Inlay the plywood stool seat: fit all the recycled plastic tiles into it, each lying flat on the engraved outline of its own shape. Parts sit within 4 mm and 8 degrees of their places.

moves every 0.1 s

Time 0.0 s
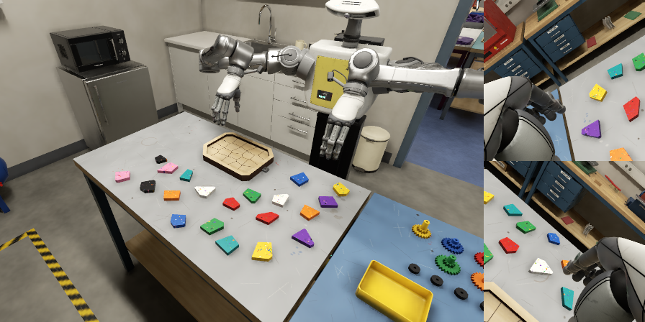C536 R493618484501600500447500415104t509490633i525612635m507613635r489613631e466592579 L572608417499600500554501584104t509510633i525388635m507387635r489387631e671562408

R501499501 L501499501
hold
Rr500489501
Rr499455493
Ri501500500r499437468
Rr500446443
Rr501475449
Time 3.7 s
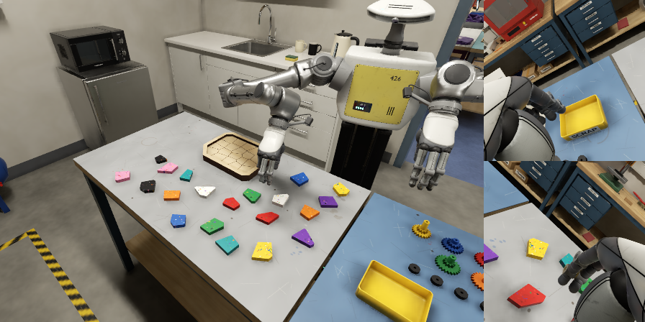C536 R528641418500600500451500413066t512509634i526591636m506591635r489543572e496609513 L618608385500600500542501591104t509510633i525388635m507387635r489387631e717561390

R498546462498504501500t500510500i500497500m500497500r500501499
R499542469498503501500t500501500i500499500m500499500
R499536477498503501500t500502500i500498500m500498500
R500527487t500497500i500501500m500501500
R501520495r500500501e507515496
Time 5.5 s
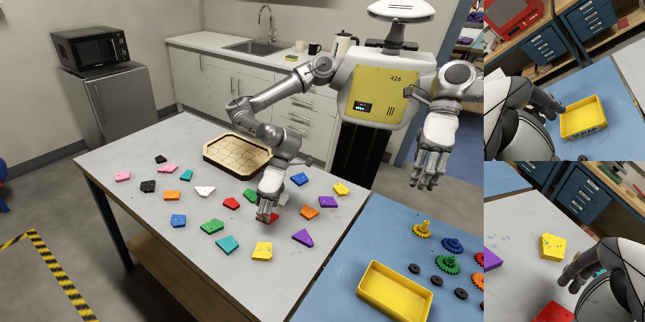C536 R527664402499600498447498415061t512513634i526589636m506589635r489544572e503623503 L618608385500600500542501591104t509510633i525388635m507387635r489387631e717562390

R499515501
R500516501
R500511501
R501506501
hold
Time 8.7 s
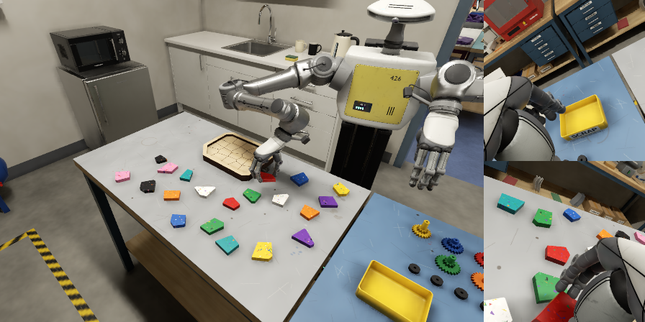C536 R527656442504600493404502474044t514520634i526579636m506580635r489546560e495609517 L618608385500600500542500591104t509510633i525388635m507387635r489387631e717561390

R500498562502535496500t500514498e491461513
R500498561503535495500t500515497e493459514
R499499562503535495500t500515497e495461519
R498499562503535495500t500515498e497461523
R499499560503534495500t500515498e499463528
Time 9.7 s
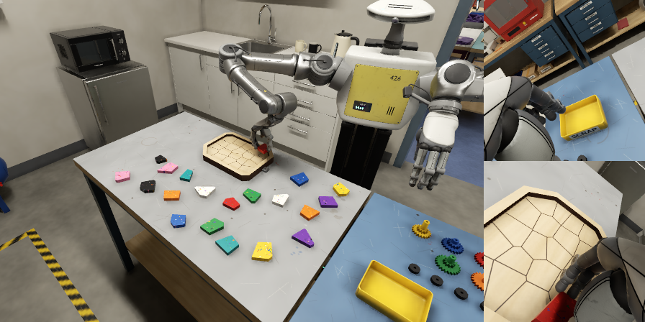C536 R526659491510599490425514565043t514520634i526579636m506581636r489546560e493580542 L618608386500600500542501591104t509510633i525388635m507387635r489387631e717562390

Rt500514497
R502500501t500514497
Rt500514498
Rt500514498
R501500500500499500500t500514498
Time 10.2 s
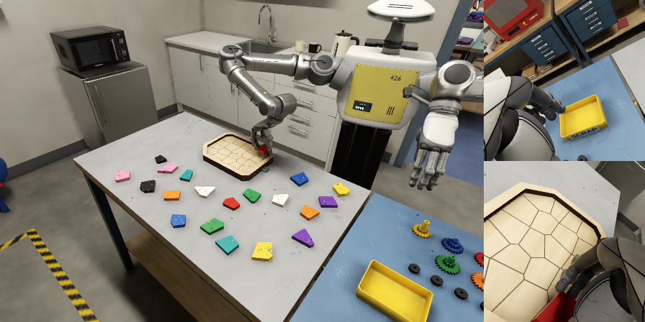C536 R526660492510599491426514566044t514520634i526579636m506580636r489546560e493580542 L618608386500600500542501591104t509510633i525388635m507387635r489387631e717561390

R501502500501496499500t500515497
R502503500501496499500t500515497
R501503500t500515497
R501505501t500514498
R501510502t500514498
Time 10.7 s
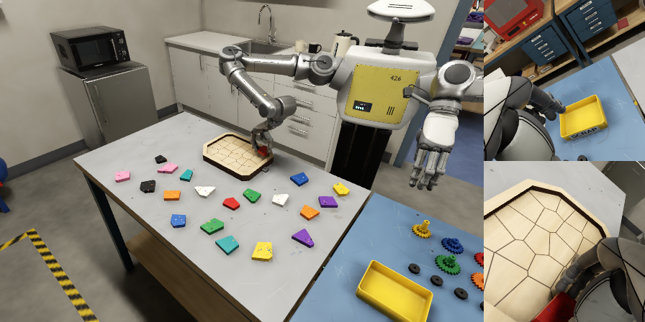C536 R527662492512599492423514563044t514520634i526579636m506580636r489546560e493582542 L618608386500600500542501591104t509510633i525388635m507387635r489387631e717561390

R501511502t500514498
R501507501t500515497
R503502500t500515497
R505500500t500515497
R505499501t500514498
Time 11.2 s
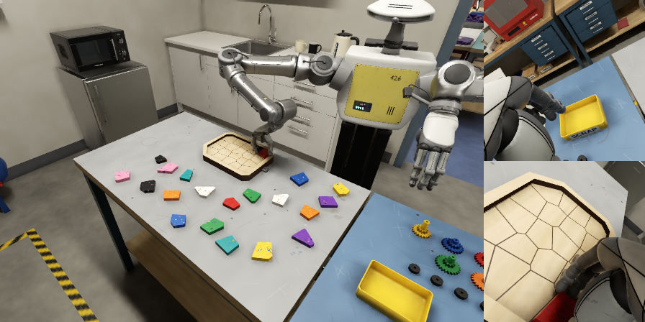C536 R527665492512599492423514563043t514520634i526579636m506580636r489546560e492584540 L618608386500600500542501591104t509510633i525388635m507387635r489387631e717561390

Rt500514498
R502499501t500514498
Rt500515497
Rt500515497
Rt500507499i500497499m500496499
Rt500499500i500499500m500499500
Ri500501500m500501500
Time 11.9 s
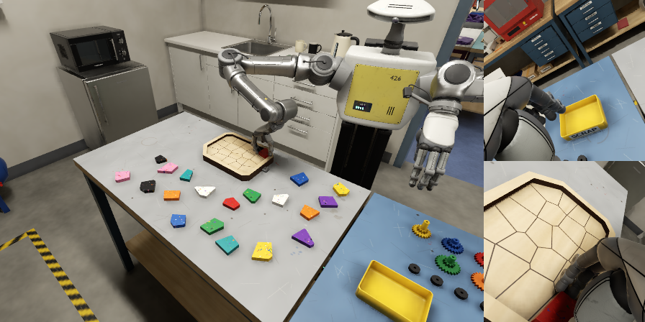C536 R528665492512599492423514563045t513519634i526580635m506581636r489546560e492585540 L618608386500600500542501591104t509510633i525388635m507387635r489387631e717561390

hold
Rt500499500i500501500m500501500
Ri500502500m500501500
Rt500498500i500503500m500503500
Rr500500501
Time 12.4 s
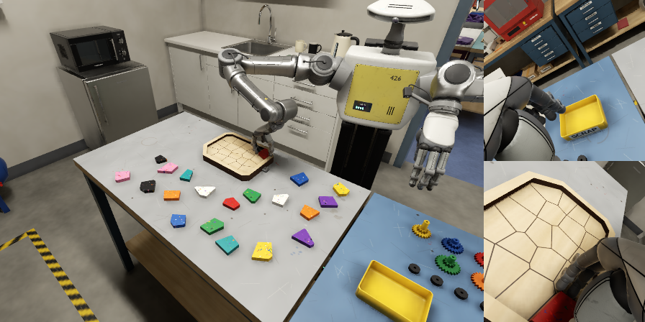C536 R528665492512599492423514563050t513517634i526583636m506584636r489546560e492585540 L618608386500600500542501591104t509510633i525388635m507387635r489387631e717561390

Rt500499500m500501500r500498505
Rt500501500r500499506
R501493500r500499506
R501483500r500499506
R501477492500499500500
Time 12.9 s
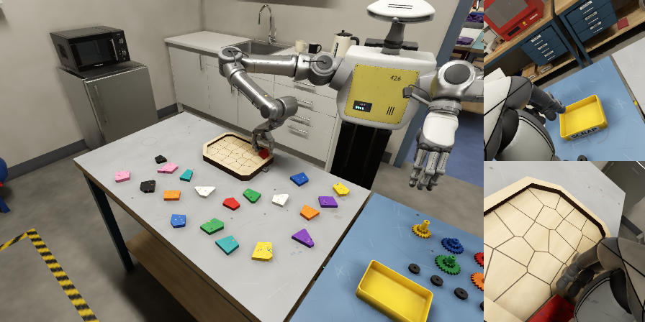C536 R528661492512599493423514563050t513517634i526584636m506584636r489544569e493583541 L618608386500600500542501591104t509510633i525388635m507387635r489387631e717561390

R500476477500498501500r500499504
R499482460501497502500e498503461
R497492446501496502500e500497445
R497497437501495502500t500497500i499503500m500503500e504488436
R498497435500495503500t499495500i499505500m500505500e509482435
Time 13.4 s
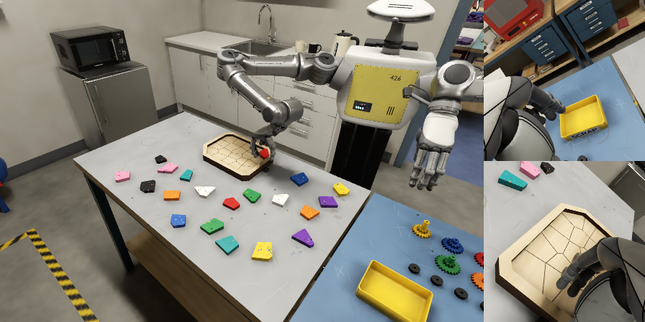C536 R526655466510599495419511558053t513516634i526585636m506586636r489543571e493580520 L618609385500600500542500591104t509510633i525388635m507387635r489387631e717561390

R499498436500495503500e512484439
R499499438500495503500e516490442
R498501439499495503500e517496448
R497501439499495503500e520496450
R496501438500495502500e523496451
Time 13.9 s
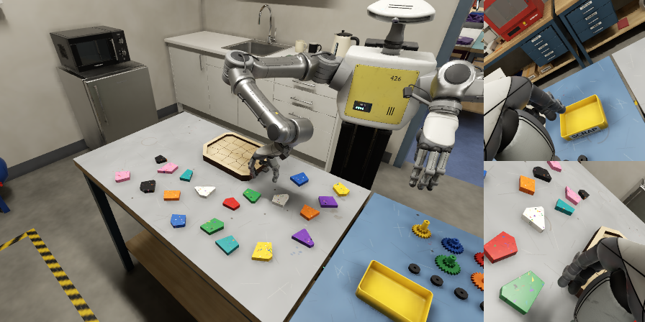C536 R524656433505600497414506550060t512513634i525589636m506589636r489543571e501575491 L618608385500600499542501591104t509510633i525388635m507387635r489387631e717561390

R496500436500495502500
R496500436499495503500
R496500437499495503500
R496500439499495503500
R497499439499495503500
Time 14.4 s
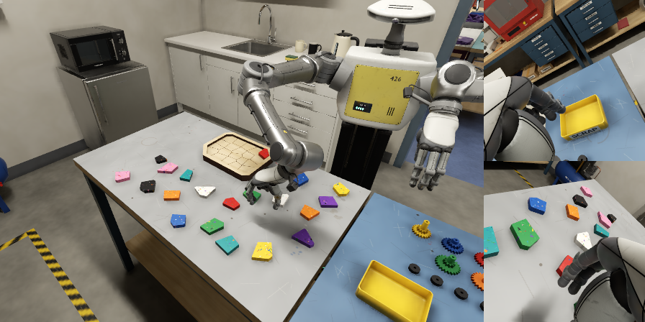C536 R521656400502600500410502543060t512513634i525589636m506589636r489543571e515577467 L618608385500600500542501591104t509510633i525388635m507387635r489387631e717561390

R497499439499495503500
R498499439500495503500
R498505445499495503500
R498515457499496502500
R498522473
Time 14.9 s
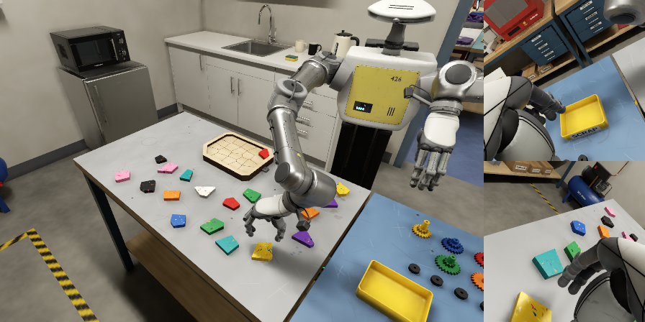C536 R520659372499600502407499536060t512513634i525589636m506589636r489543571e540585447 L618608385500600500542501591104t509510633i525388635m507387635r489387631e717561390

R499522489498499502500
R500517499
hold
hold
hold
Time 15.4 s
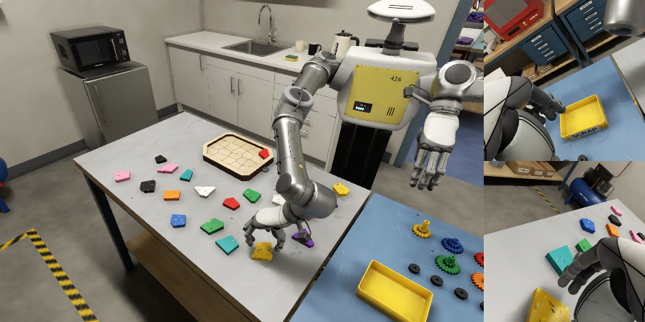C536 R520665370498600500407498536060t512513634i525589636m506589636r489543571e545590444 L618608385499600500542501591104t509510633i525388635m507387635r489387631e717561390

hold
hold
hold
R500500503
hold
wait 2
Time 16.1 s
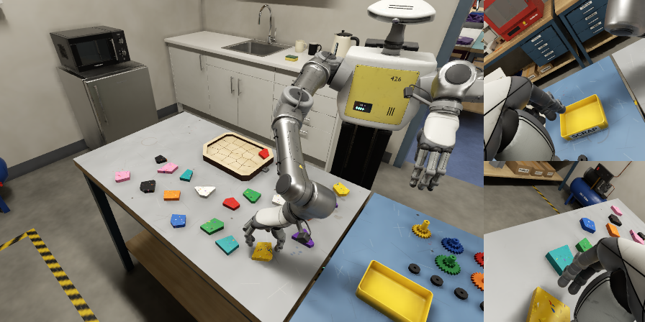C536 R520665370498600500407498536060t512513634i525589636m506589636r489543571e545590444 L618608385499600500542501591104t509510633i525388635m507387635r489387631e717561390

R499507502
R499515502
R500515502
R500509502
R501504502
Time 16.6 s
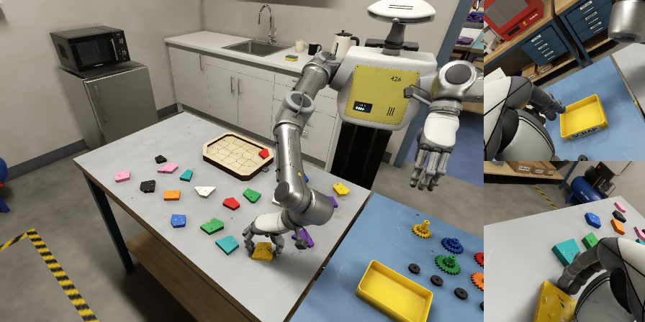C536 R520671370498600500407498536060t512513634i525589636m506589636r489543571e546594443 L618608385499600500542501591104t509510633i525388635m507387635r489387631e717561390

hold
hold
hold
Rt501505500i500497500m500496500
Rt501506500i500495500m500494500
Rt501506500
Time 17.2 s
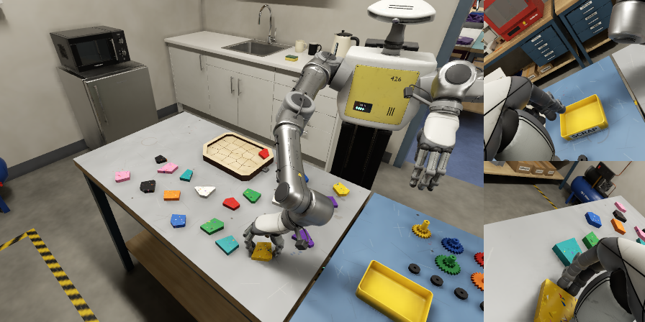C536 R520671370498600500407498536052t513517634i525585636m506585636r489543571e547594443 L618608385499600500542501591104t509510633i525388635m507387635r489387631e717561390

Rt501504500i500495500m500494500
Rt500499500i500495500m500499500
Rt500502500i500499500m500498499
Rt501509499i500498499m500497498r500500498
Rt501515498i500496499m500494498r500500497
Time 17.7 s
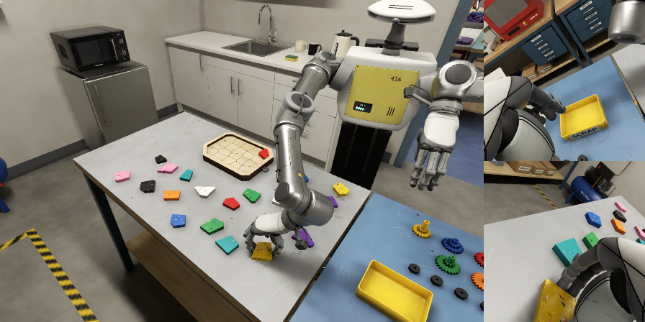C536 R520671370498600500407498536049t513518634i525583635m506583635r489543570e547594443 L618608385499600500542501591104t509510633i525388635m507387635r489387631e717561390

Rt501515497i500494499m500493498
Rt501515497i500492499m500492498r500500497
R500494503t501514498m500491498r500500497
R500486503t501514498i499492499r500500497
R500476506t501514498r500501497
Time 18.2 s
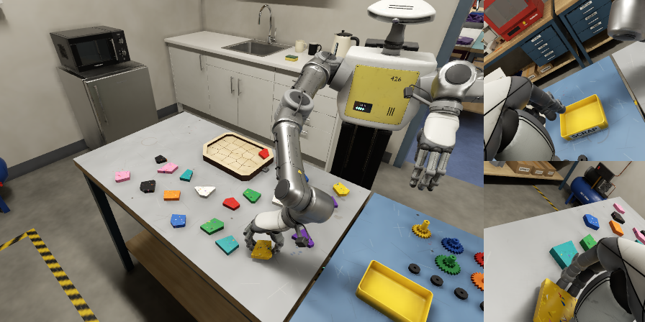C536 R520668370498600500407498536047t513519634i526582635m507582635r489544566e545593444 L618608385499600500542501591104t509510633i525388635m507387635r489387631e717561390

R500466511500502499500t501515498i499493499m500492499r500501497
R499465525500504499500t501515498r500501497
R499472544500506499500t501515498r500501497
R499483559500508499500t501515498
R499492564500509499500t501515498r500501498
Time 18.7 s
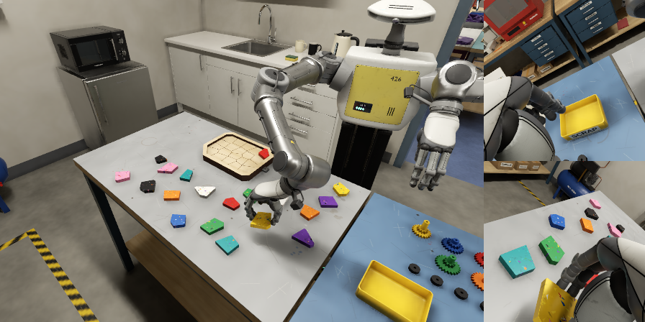C536 R520655389498600498410499544047t513519634i526582635m507582636r489545561e527579456 L618608385499600500542500591104t509510633i525388635m507387635r489387631e717561390

R500498566500510498500t501515498r500501499
R500500566500510498500t501515498r500501499
R500500567501510498500t501515498e471487538
R499500569501510498500t501515498e474486539
R499499568501510498500t501515498
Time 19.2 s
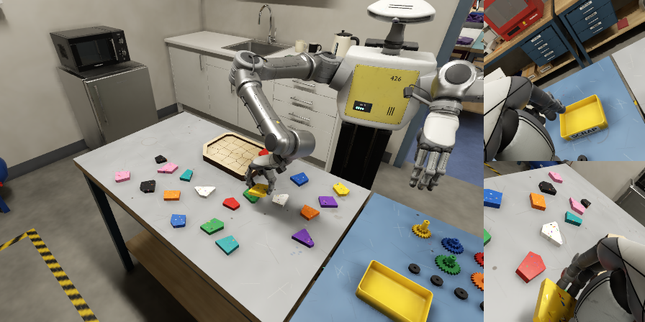C536 R519655424499600496419502559047t513519634i526582635m507582636r489546560e508572478 L618608385499600500542500591104t509510633i525388635m507387635r489387631e717561390

R498499568501510498500t501515498
R499499567501510498500t501515498
R500499565501510498500t501515497
R500499564501510499500t501515497
R499499564501510499500t501515498
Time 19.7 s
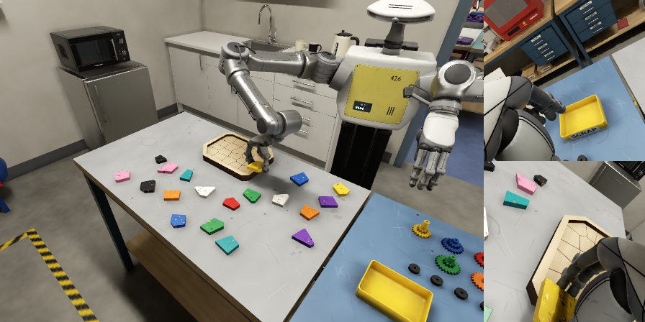C536 R519655458501600495431504572047t513519634i526582635m507582636r489546560e497569503 L618608386499600500542500591104t509510633i525388635m507387635r489387631e717561390

R500500565501510498500
R500500565500509498500
R501499564500509498500e498491552
R502499564501509499500
R502502558501509499500
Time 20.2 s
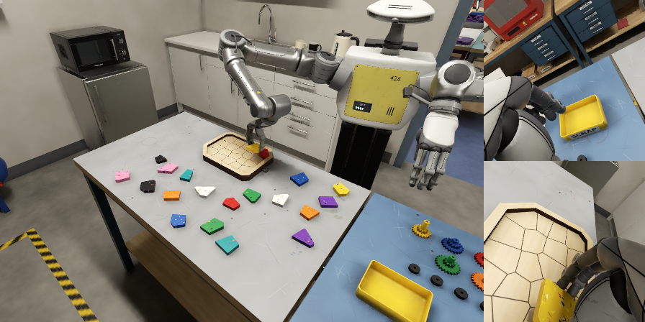C536 R519655491502600494443506582047t513519634i526582635m507582636r489546560e494566532 L618608386500600500542500591104t509510633i525388635m507387635r489387631e717562390

R500507549501508499500
R499510535501505499500
R499511519
R500509507
R501504502
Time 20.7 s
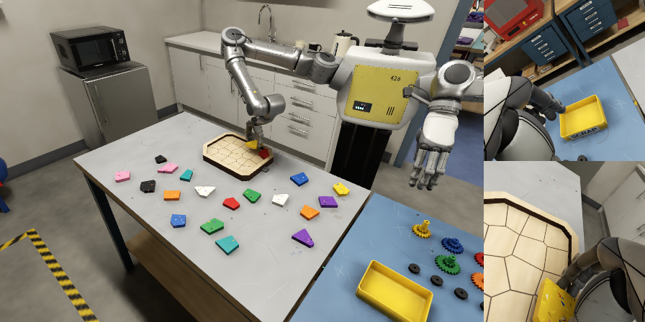C536 R518660503503600494448507585047t513519634i526582635m507582636r489546560e496565546 L618608385500600500542501591104t509510633i525388635m507387635r489387631e717562390

R502500501500501500500
L502499501
R501498501
R501500500500499499500
R501504500500498499500
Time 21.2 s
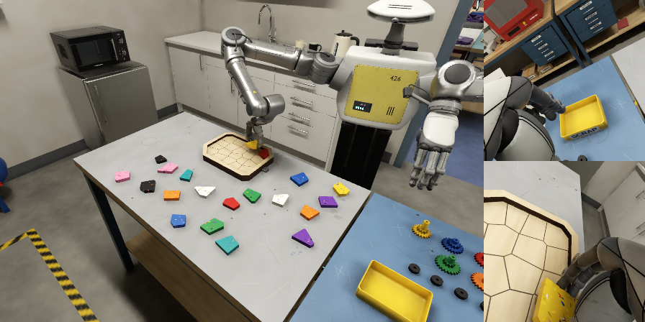C536 R519661503504600494449507585047t513519634i526582635m507582636r489546560e496566546 L618608386500600500542501591104t509510633i525388635m507387635r489387631e717562390

R501507500500498499500
R501508500
R501507500
R502505500
R504502500
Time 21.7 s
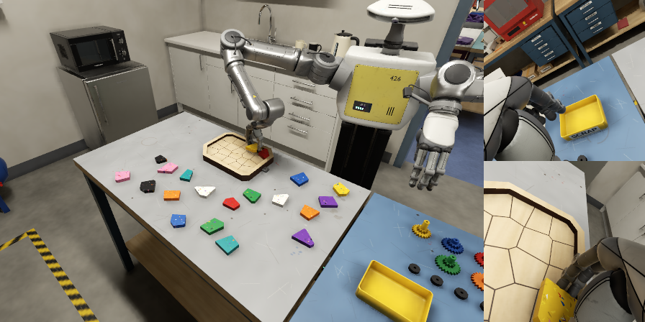C536 R519664503505600494447507585047t513519634i526582635m507582636r489546560e495567544 L618608385500600500542501591104t509510633i525388635m507387635r489387631e717562390

R507500499
R508499499
hold
hold
hold
Rt502511498i499495499m499494498
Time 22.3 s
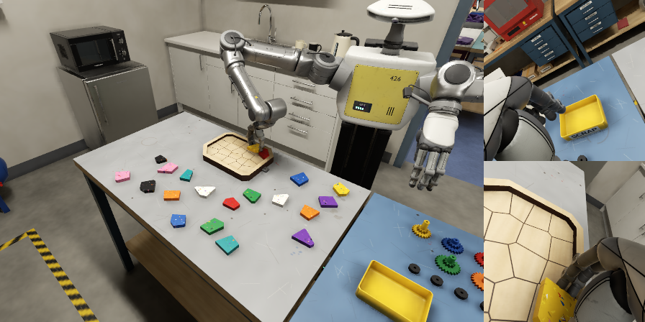C536 R520664502504600494447508585047t513519634i526582635m507582636r489546560e495568542 L618608385500600500542501591104t509510633i525388635m507387635r489387631e717562390

Rt501504500i500498500m500498500
Rt500499500i500501500m500501500
hold
Ri500501500m500501500
Rt500499500i500501500m500501500
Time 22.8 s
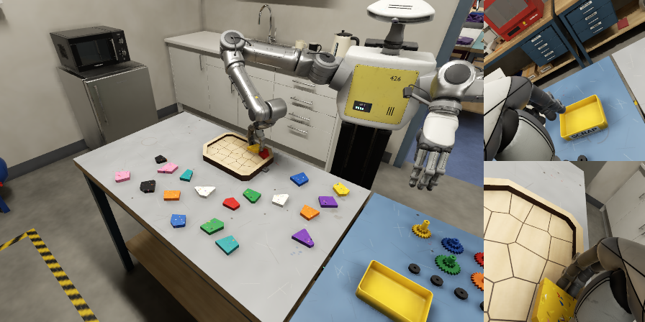C536 R521664502505600494447507585050t513517634i526584635m507583636r489546560e495568542 L618608385500600500542501591104t509510633i525388635m507387635r489387631e717562390

Rt500498500i500503500m500502500
Ri500502500m500503500r500500501
Rt500499500i500501500r500498505
Rm500501499r501497507
Rr501497507
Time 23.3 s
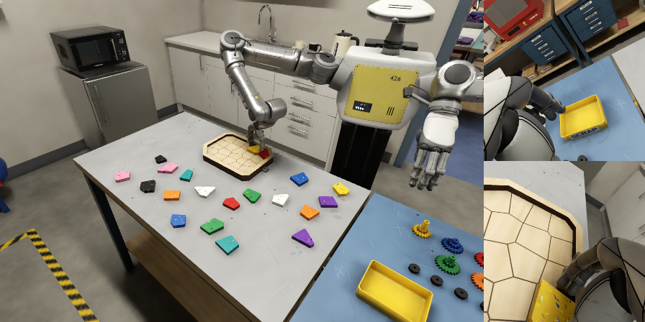C536 R521664502505600494447507585054t513516634i526586635m507586636r489544565e495568542 L618608385500600500542501591104t509510633i525388635m507387635r489387631e717562390

Rr500499506
hold
hold
Rt500501500m499499500r500500501
R502499500
R502499499
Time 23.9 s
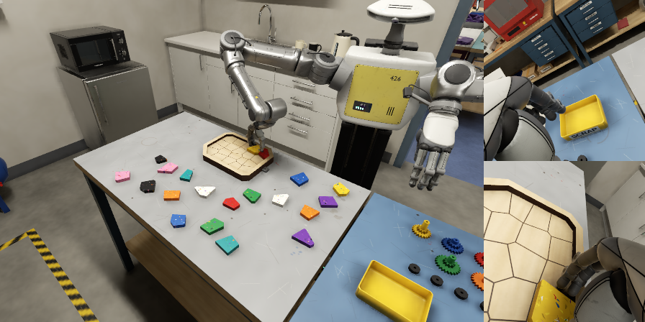C536 R521664502505600494447507585053t513516634i526586635m507586635r489543571e495568542 L618608385500600500542501591104t509510633i525388635m507387635r489387631e717562390

hold
hold
hold
R502480501501500501500 L499479493
R502461501502500502500 L496459486
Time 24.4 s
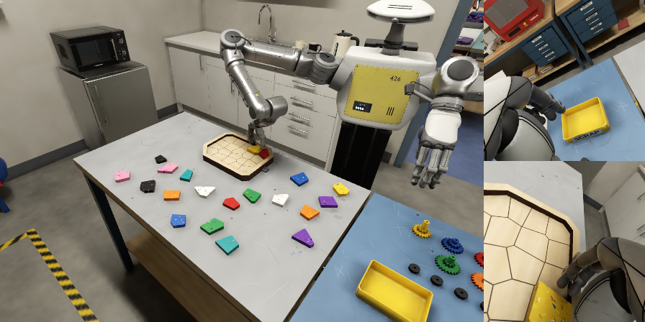C536 R521659502504600495447506585053t513516634i526586635m506585635r489543571e495567543 L617603383500600500542500591104t509510633i525388635m507387635r489387631e717560390

R502453501503500502500 L493450482
R502453500503500502500 L492452482
R501453498503500502500 L492452482
R501457499503500502500e505486504 L493455483e488480504
R501473500502500502500 L497471490
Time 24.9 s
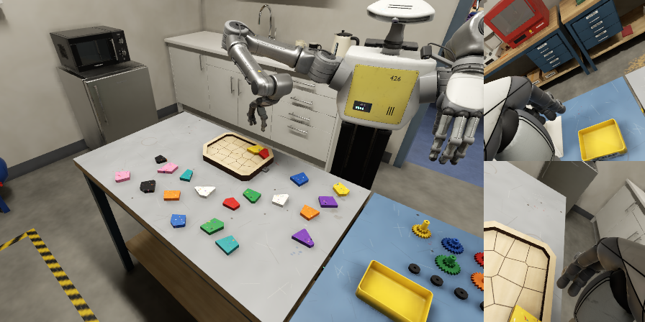C536 R521636502500600499447501585053t513516634i526586635m506585635r489543571e498559549 L612579374500600500542500591104t509510633i525388635m507387635r489387631e712549392

R501489501
hold
R501499500 L501499500
hold
hold
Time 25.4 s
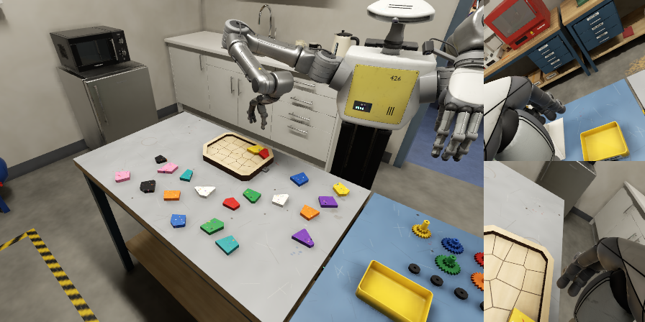C536 R521635502500600500447500585053t513516634i526586635m506585635r489543571e498558549 L612578374500600500542500591104t509510633i525388635m507387635r489387631e711548393

R502499501499501499500
R505500500499503498500
R508502498498506496500
R511504496496510493500
R513505494495513491500
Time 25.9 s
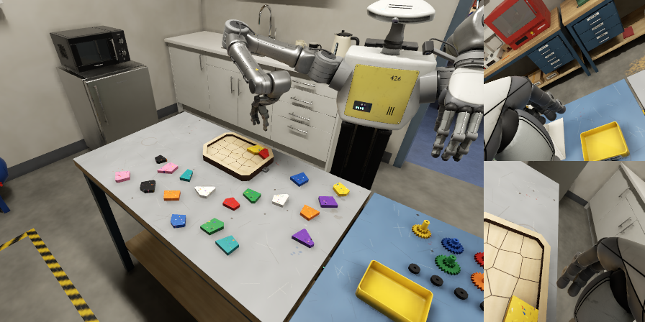C536 R525637500507600495457507590053t513516634i526586635m506585635r489543571e498559549 L612578374500600500542501591104t509510633i525388635m507387635r489387631e711548393

R516505491494517489500
R518504488493522487500
R519501483492527485500e500507509
R519498477491532484500
R516495471491537483500
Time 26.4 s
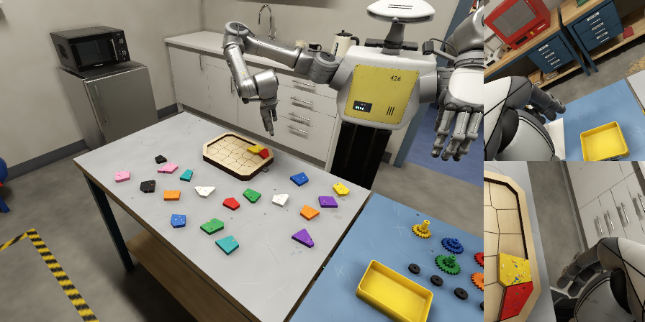C536 R534638490524594475507524597053t513516634i526586635m506585635r489543571e498561553 L612578374500600500542501591104t509510633i525388635m507387635r489387631e711548393

R510491464491542481500
R500486457491546480500
R488480451491551480500e503505514
R473476447492556480500e504503515
R454473447494561479500e505500516
